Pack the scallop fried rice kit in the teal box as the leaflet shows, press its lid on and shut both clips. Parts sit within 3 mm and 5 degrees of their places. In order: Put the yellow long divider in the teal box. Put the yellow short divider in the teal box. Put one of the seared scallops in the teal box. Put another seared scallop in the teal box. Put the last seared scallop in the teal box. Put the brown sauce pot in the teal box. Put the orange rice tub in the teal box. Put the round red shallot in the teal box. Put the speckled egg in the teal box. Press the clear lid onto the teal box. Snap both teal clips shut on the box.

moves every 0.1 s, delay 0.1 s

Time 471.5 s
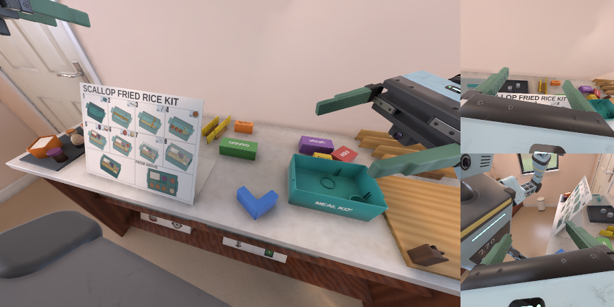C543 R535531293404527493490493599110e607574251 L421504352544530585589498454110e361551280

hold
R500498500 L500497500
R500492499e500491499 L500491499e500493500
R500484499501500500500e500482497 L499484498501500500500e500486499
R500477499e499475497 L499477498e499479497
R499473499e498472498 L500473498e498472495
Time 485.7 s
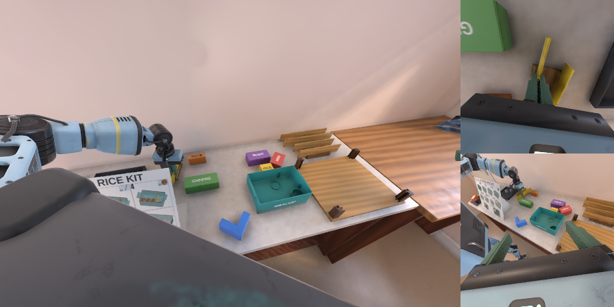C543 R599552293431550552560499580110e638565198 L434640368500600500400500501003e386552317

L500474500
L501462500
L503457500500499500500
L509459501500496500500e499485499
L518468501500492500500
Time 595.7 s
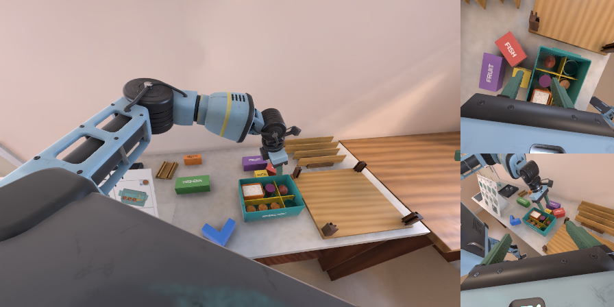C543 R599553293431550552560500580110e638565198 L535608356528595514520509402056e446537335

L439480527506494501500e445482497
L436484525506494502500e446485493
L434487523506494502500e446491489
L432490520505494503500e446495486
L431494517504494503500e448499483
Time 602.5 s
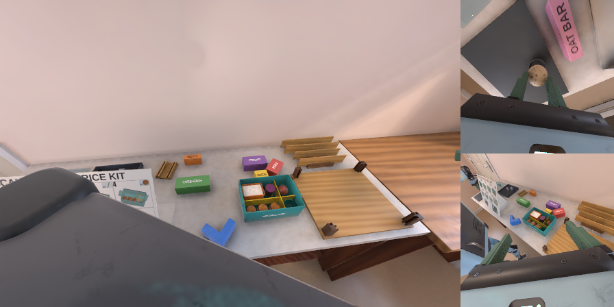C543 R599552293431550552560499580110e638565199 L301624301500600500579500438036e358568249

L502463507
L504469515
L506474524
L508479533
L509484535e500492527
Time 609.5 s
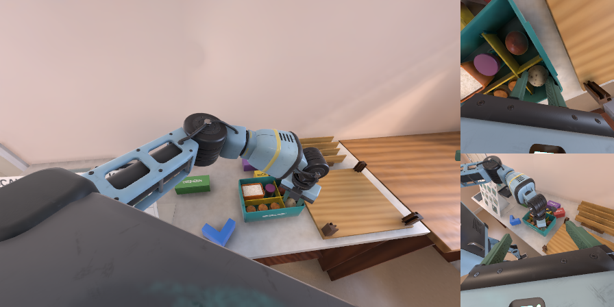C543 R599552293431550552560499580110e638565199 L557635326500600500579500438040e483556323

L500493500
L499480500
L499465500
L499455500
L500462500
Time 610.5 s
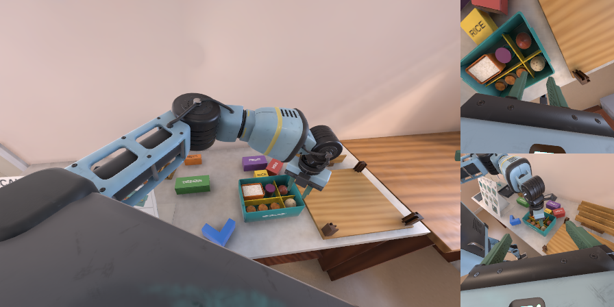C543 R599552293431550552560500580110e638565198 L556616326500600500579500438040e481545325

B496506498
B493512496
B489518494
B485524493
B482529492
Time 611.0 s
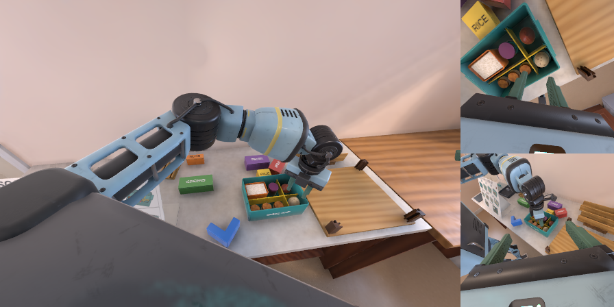C543 R599553293431550552560500580110e639565199 L556617326500600500579500438040e482546325

B481532490
B480533489
B480534489
B480534489
B481532490
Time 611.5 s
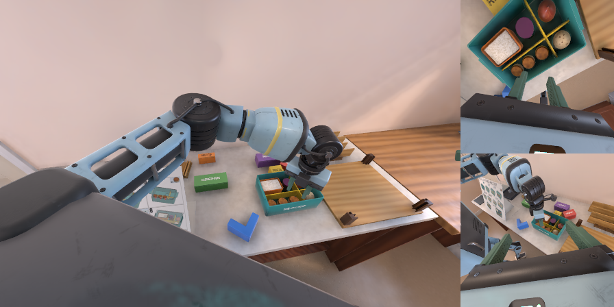C543 R599552293431550552560499580110e640565199 L556617326500600500579500438040e482546325

B482529491
B484526492
B487521493
B491514495
B495508498
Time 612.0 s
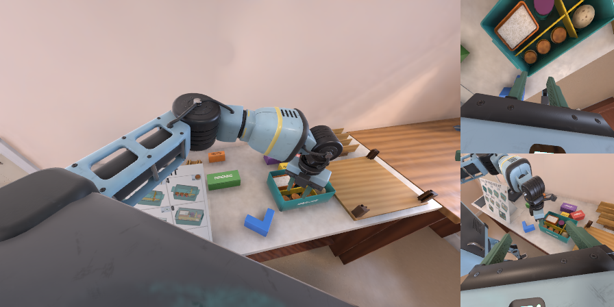C543 R599552293431550552560499580110e638565199 L557616326501600500579500438040e482546325

hold
hold
hold
hold
hold
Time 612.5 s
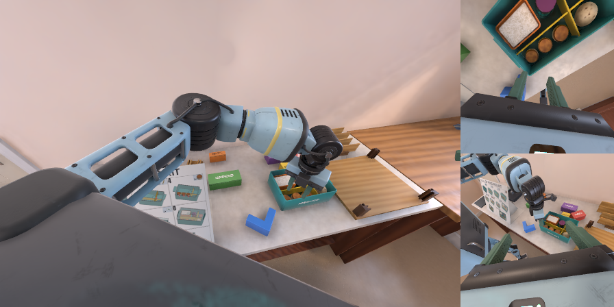C543 R599553293431550552560500580110e637565198 L556617326500600500579500438040e480546325

hold
hold
hold
L485489518506493494500
L469477537511486488500
L461472546512483485500
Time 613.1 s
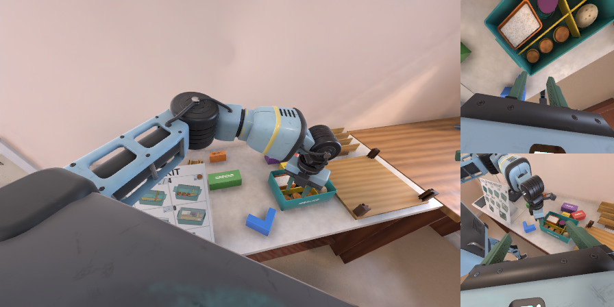C543 R599552293431550552560499580110e637565199 L550612334509599509584498447040e469540330

L462475544511484485500
L463478544511484486500
L462481543510484487500
L459485544510484488500
L456488543509484490500e452497499
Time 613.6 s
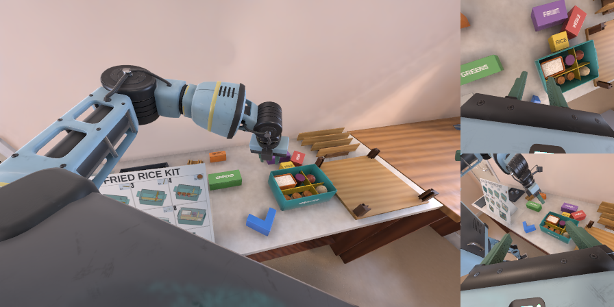C543 R599553293431550552560500580110e637565199 L531601356526591532594483470040e438534335

L454491540507484491500e455498496
L452493537505484493500
L448495532503484495500
L445497527501484496500
L442499523500483497500e460502487
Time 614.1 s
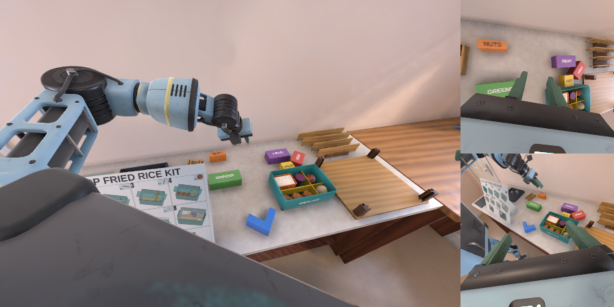C543 R599552293431550552560499580110e638565198 L504597376526583549596472497040e414536331

L441500518499483498500e463501486
L440500514499483498500e462503483
L438502511499484499500e462505481
L437499508500484499500e463504478
L437501504499484499500e464506477
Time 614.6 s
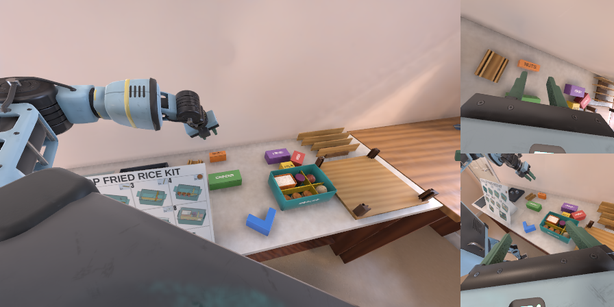C543 R599553293431550552560500580110e638565199 L468597385512583554590468530040e393538322

L437499503499484498500e466507475
L437500503499484498500e469508474
L438498503500484499500
L438499501500484499500
L438500499500484499500
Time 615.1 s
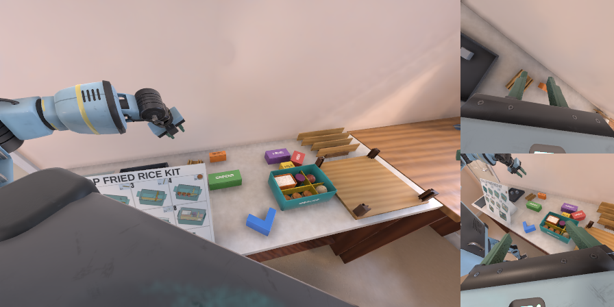C543 R599553293431550552560499580110e638565199 L433596387498583555575465556040e376542307

L438500497500484499500
L438501494500484499500
L439501491500484499500
L439502488500484499500
L440503485499484499500
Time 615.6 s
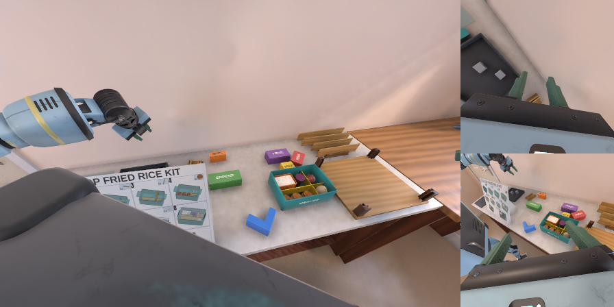C543 R599552293431550552560499580110e638565199 L400597383484584552555463575040e365548291

L441505483498484499500
L441508480496483499500e490510475
L441511478494482499500e492510479
L443513476492482499500e494508483
L445514475491482499500e496504488
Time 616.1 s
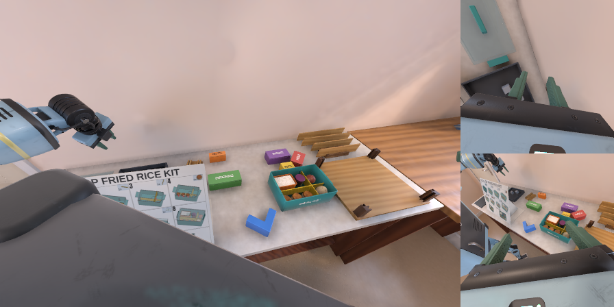C543 R599552292431550552560500580110e637564198 L370600372472588540530469590040e359552277

L447519473490482500500e498502493
L449524472488482500500e499502497
L452527472487481500500
L455528473488482500500
L460530474489483501500
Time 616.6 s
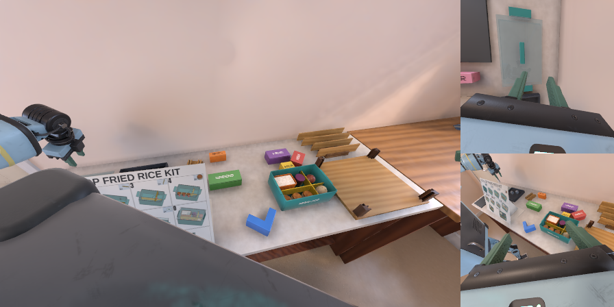C543 R599552293431550552560499580110e638565198 L342613358464593509496489599040e359553277

L471532481491488501500
L483534490495493501500
L492535496498497501500
L498532499
L501519500
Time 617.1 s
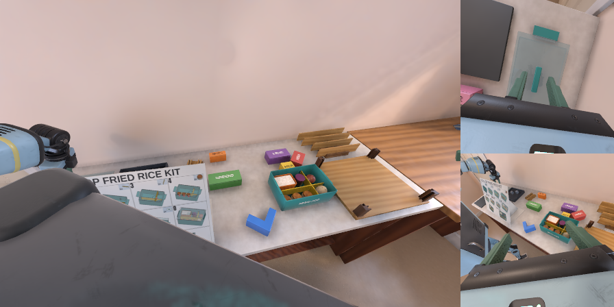C543 R599552293431550552560499580110e638565198 L330632351463593492480500598040e362552285

L501506500
hold
hold
L502505503
L503510505
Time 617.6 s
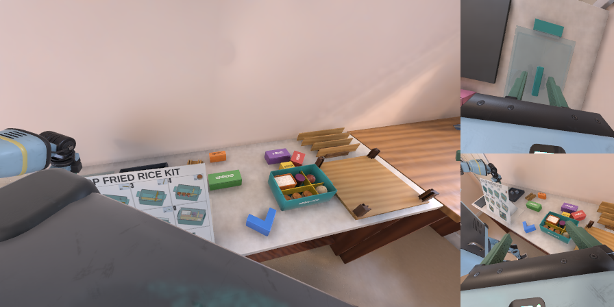C543 R599552293431550552560499580110e638565198 L331635351463593493480500598040e363552287

L502513504
L501515501500500500484
L500513500
L500509500
hold
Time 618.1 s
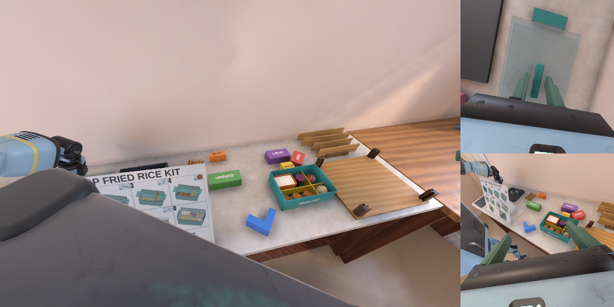C543 R599552293431550552560499580110e638565198 L331642352463593492480500598024e365552291

hold
L500500500500500500476
hold
hold
L500501500
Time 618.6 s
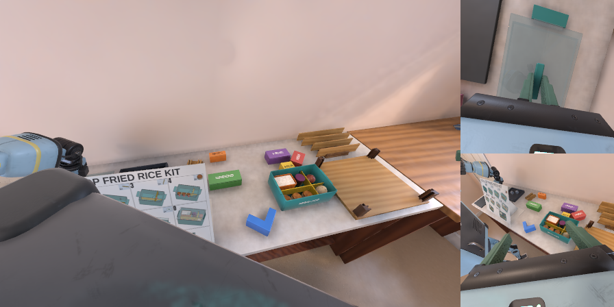C543 R599552293431550552560499580110e638565198 L331643352463593492480500598015e365552292

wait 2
L500488500
L500473500
L500459501
L501452501500501500500
L508453501500503500500
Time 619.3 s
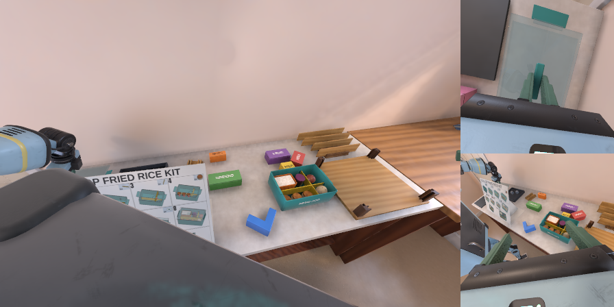C543 R599552293431550552560499580110e638565198 L332624353463593493481500598015e362551284

L516460501500505499500
L530469502500510499500
L539478502500514500500
L527488502500510500500
L510496501
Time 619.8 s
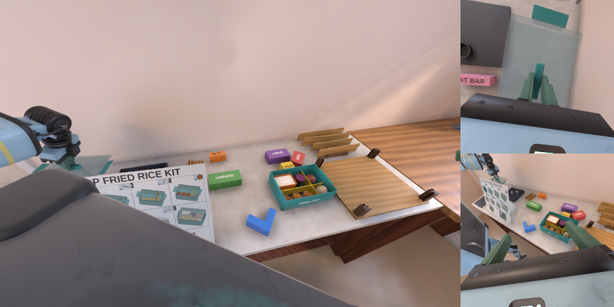C543 R599552293431550552560500580110e637565198 L346611353463593500498499600015e359551277

hold
hold
hold
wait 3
L501500500
hold
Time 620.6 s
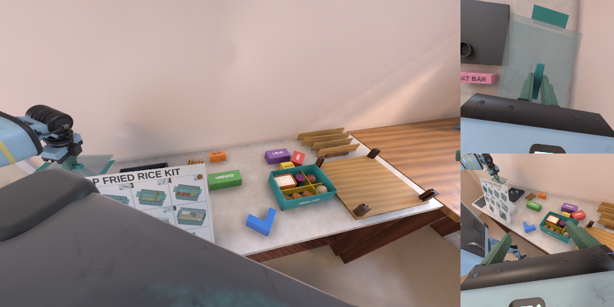C543 R599552293431550552560499580110e638565198 L346612353463593499498500600015e359551277

hold
hold
L524493502500509500500
L549488503500518500500
L560487504499521501500
L561490504499522500500
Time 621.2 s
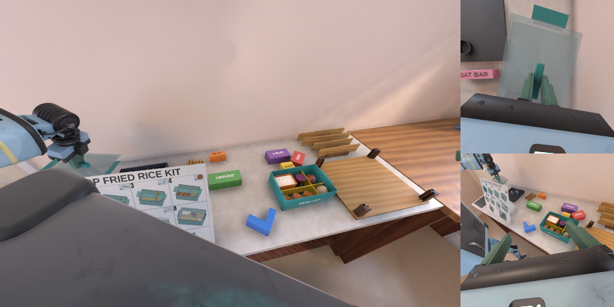C543 R599552293431550552560499580110e638565198 L363608354463593507519500598015e359551278

L561494506500523499500
L562497507500524499500
L562499509500524500500
L561500510500524500500
L561502512500525500500
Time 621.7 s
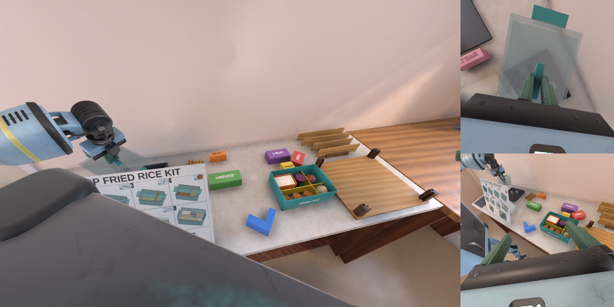C543 R599552293431550552560499580110e638565198 L393606358469593521556500583015e363549288

L562503513500525499500
L562504513500525499500e520494534
L561504513500525500500
L561503512500526500500
L561504511500525500500
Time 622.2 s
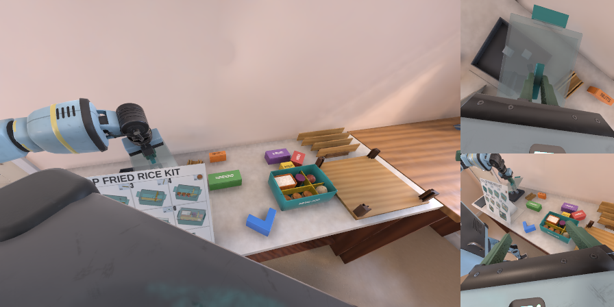C543 R599552293431550552560499580110e638564198 L427608364482593532588500548015e375546306

L561502511500524500500
L561499510500524499500
L562498510500525499500
L561498509500524500500e536495526
L561497507500523500500e538494524
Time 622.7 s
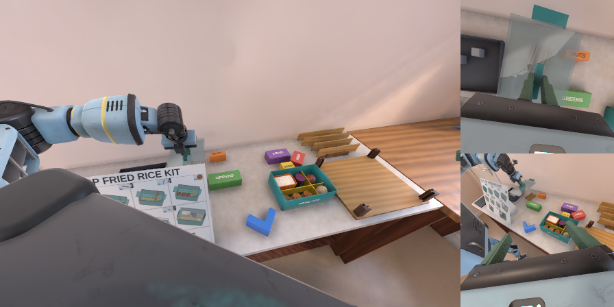C543 R599552293431550552560499580110e638565198 L464609371500593536600501498015e393545322

L561496504500523499500e538495521
L562497501500523499500e539498520
L563495499501523500500e541499518
L562496496501523500500e542500515
L562498494500523499500e543500512
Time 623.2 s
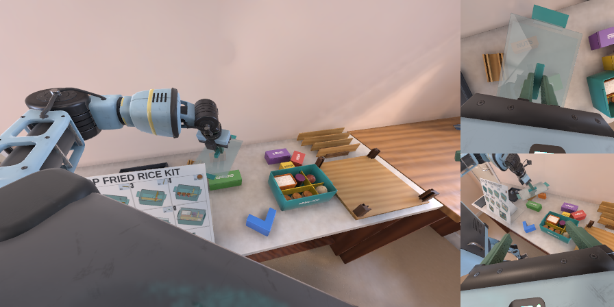C543 R599552293431550552560499580110e638565198 L498607371516593533589501455015e416544333

L562501492500523499500e544502510
L561502491500523500500e546504507
L560503490500523500500e547507504
L561505488500524499500e548508501
L559512487500525499500
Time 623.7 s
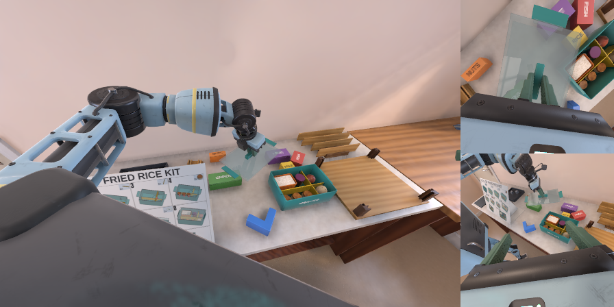C543 R599552293431550552560499580110e638565199 L529608366528593523565500424015e442547336

L557514488501525499500
L556518487501525500500
L554520487500524499500
L544517489500516499500
L531512493501507499500
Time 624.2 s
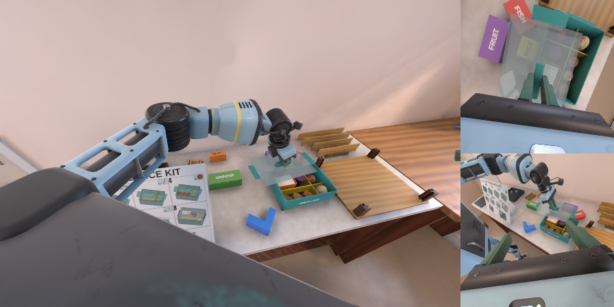C543 R599553293431550552560500580110e638565199 L560618359536593508524499403015e469556330

L515506497
L503502500500501500500
L499500501
hold
hold
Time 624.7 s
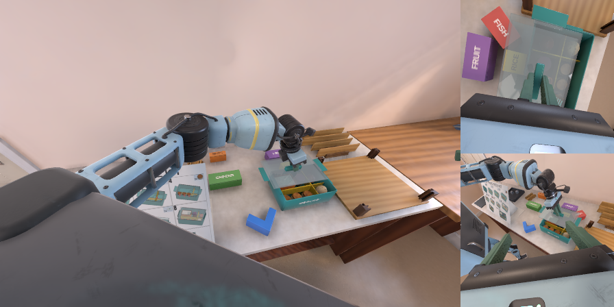C543 R599552293431550552560499580110e638565198 L566620358537593507520500402015e474558328

hold
L508501491
L516502482
L520503477
L518503479
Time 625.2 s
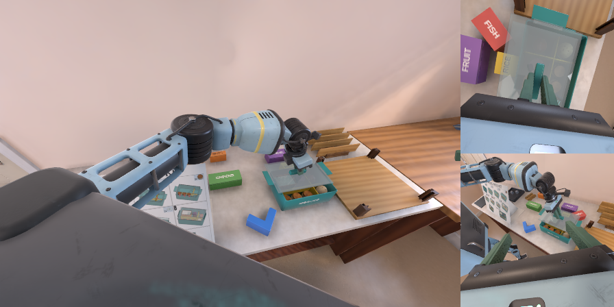C543 R599553293431550552560500580110e638565199 L572621350537593507520500402015e478558326

L510504488
L503506496
L499507501
L499507500
L500507500
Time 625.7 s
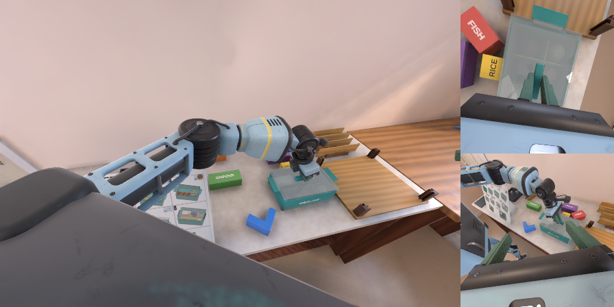C543 R599552293431550552560499580110e638565199 L574624348537593507520500402015e480560324

L500508500
hold
hold
hold
hold
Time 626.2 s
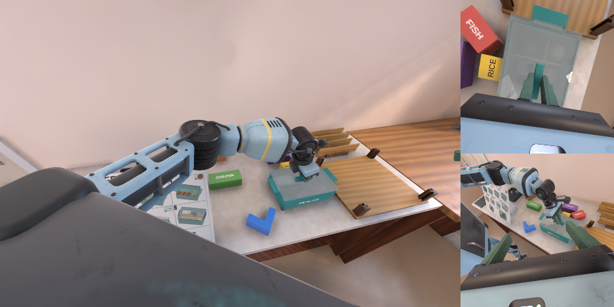C543 R599553293431550552560500580110e638565199 L574625348537593507520500402015e481560324

L499503501
L499499501
hold
hold
hold
hold
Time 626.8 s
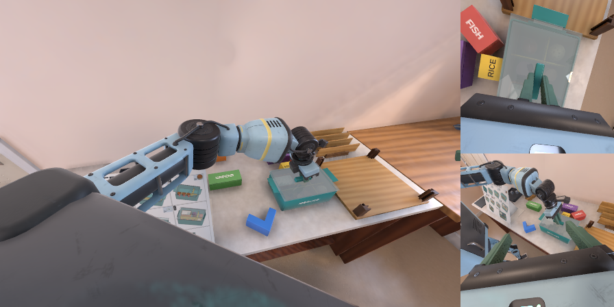C543 R599552293431550552560499580110e638565199 L574625348537593507520500402015e480560324

L499499501500500500517
hold
hold
hold
R500503503499501500460 L500498499
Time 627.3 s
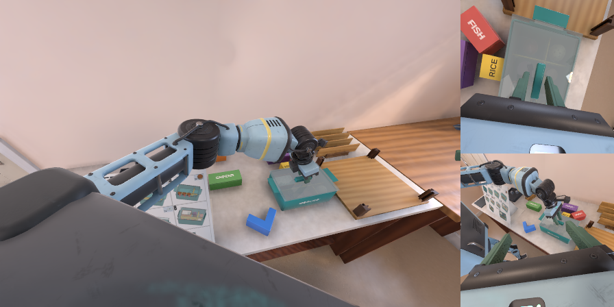C543 R599552293431550552560499580110e638565199 L574624348537593507520500402032e480560324

R501517516496504498460 L499484499500499501500
R502531530493508496460 L497471500500496501500
R503537537491510495460 L491477500500487502500
R503538537491511495460 L483490498500478504474
R504538537492511495460 L479499496500473505500
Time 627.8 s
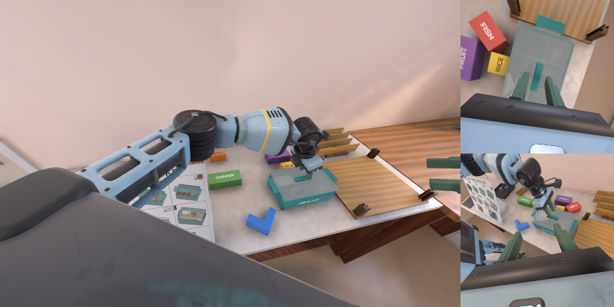C543 R600566306440560553569505572050e637570210 L571616348533594512534501406032e477553327

R504537537493511495464 L478501497501470504500
R504537538493512495500 L477502496502469503500
R504537538493513495500 L476501497504468502500
R504537537494513495500 L476502497505468501500e498489501
R503539537494513495500 L476502496506469500500
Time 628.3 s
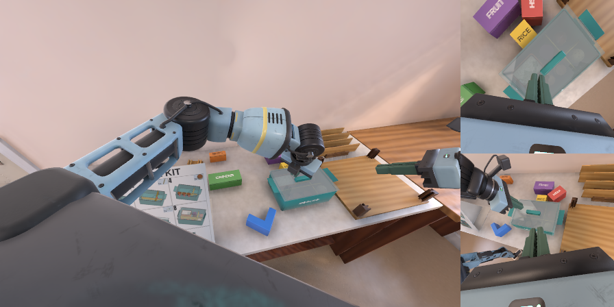C543 R603588328459573555584507553003e632576226 L557616346514593533583507444003e474547328

R504538537495513495500 L476502496507469499500
R504537537496514495500 L476501497508469497500
R504537537496514495500 L476502497509470496500
R504537537497513495500 L477502497510471495500
R504536534498512496500 L480504496510474495500
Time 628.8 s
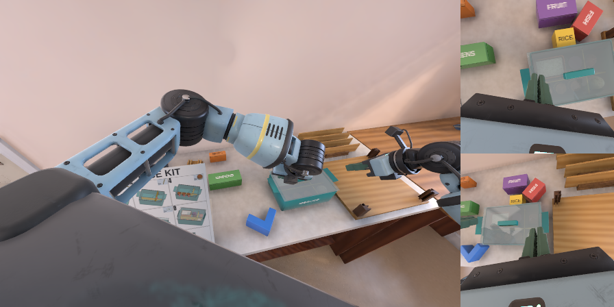C543 R604607347477580556594504533003e623582243 L545617344497587548600507493003e474545328

R504535528498511496500 L483508496509479495500
R503532516499507497500 L490516498506487497500
R500529506500503499500 L496522500
R500524500 L500521500
R500518499 L501518499500500500500
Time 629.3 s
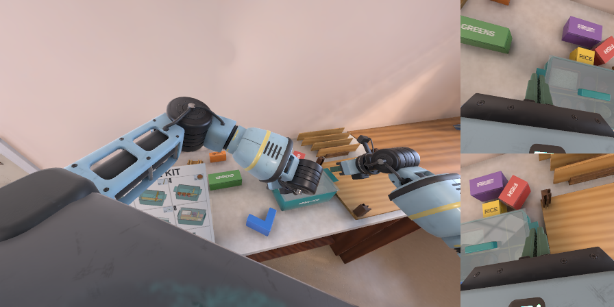C543 R605624356488582556598500521003e617586249 L539624343489582556598500520003e475551328

R498513499 L503513500
R497510499 L503509500
L502504501
hold
hold
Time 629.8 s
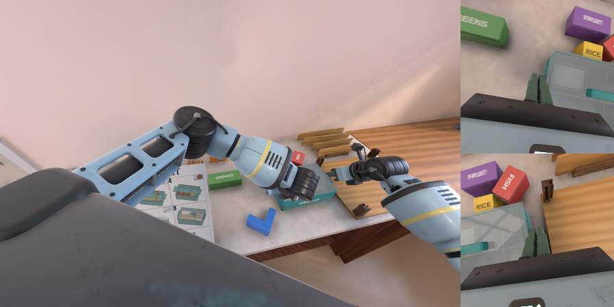C543 R604629356488582556598500521003e616588248 L540629343489582556598500520003e477554327

R500500500
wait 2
R503485501 L497486499e498488502
R508470501 L493472499e493478504
R514462501 L490463502
R519465500500500500540 L486464505500500500540
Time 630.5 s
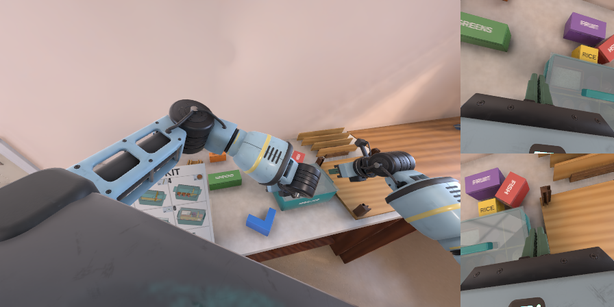C543 R607621357488582556598500520003e618583249 L538621343489582556598500520003e473546329

R526469500500500500540 L480468509500499500540
R532472501500500500540 L475472511500499500540
R534474501500500500540 L472474512500500501540
R532475501500500500528 L472475512500500501537
R519484500 L472475512
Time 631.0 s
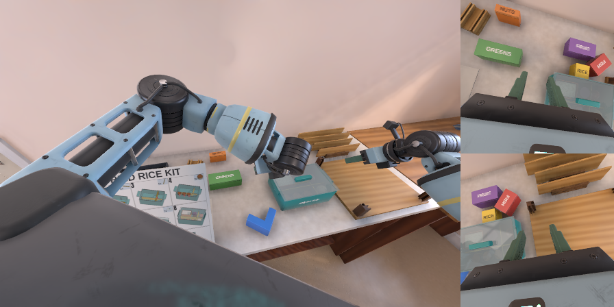C543 R623605357488582556598500520063e622574251 L525605349489582557598500520054e458536333

R506495500 L474476511
L483485506
hold
hold
L501500501500500500500
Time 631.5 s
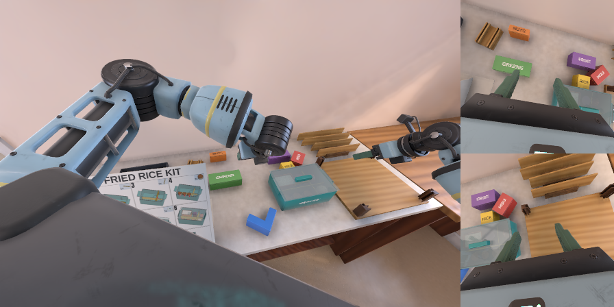C543 R626602357488582556598500520070e622573251 L517597352488582556598500520070e450532334

hold
hold
hold
hold
hold
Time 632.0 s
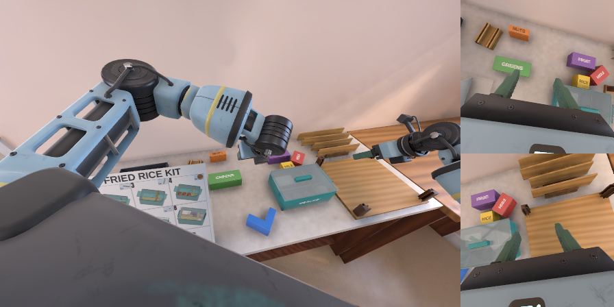C543 R626602357488582556598500520070e622573251 L517597352488582556598500520070e450532334

hold
hold
hold
hold
hold
